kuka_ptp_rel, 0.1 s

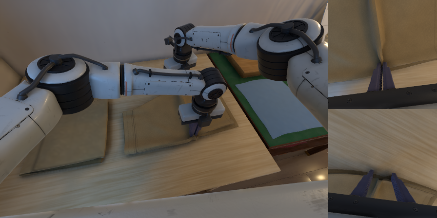R joints 88 5 -120 39 -67 65 7, 633 -116 800, 7 4 -100, 39 -92 -1, 56. L joints 81 -14 -102 71 85 -77 92, 383 -144 802, 0 -1 -100, 11 -99 1, 5. Torso joints 351. Base. Head -6 54. Camera 142 -7 1309, 58 -6 -81, -10 -100 0

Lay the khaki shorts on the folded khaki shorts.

R: PTP_REL {A1 -0.15, A2 0.04, A3 -0.02, A4 -0.04, A5 -0.04, A6 -0.13, A7 -0.06}
L: GRIP(4.3)
